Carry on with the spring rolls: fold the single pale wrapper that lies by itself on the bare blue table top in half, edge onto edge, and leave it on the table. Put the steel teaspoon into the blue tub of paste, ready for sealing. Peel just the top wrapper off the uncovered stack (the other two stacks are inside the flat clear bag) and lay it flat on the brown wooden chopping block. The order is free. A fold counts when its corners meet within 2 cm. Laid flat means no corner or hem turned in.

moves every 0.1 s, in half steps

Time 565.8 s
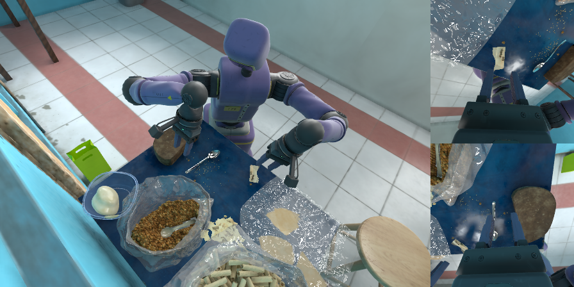C555 R486640342481596479426500567030e452616379 L549646336466594502408466520030e603627367

hold
hold
hold
hold
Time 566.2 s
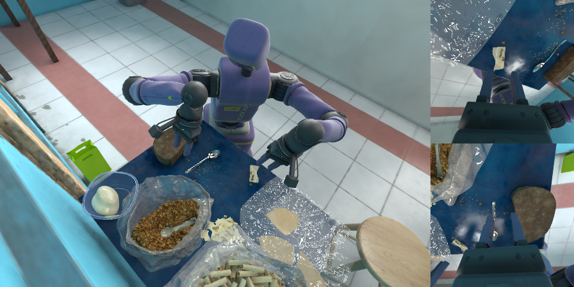C555 R486640342481596479426500567030e451616379 L549646336466594502408466520030e603627367

hold
hold
hold
hold
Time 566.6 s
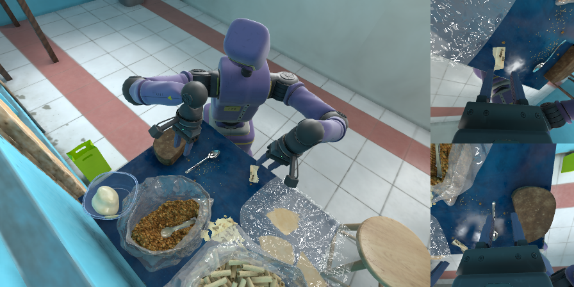C555 R486640342481596479426500567030e451616379 L549646336466594502408466520030e603627367

hold
hold
hold
hold
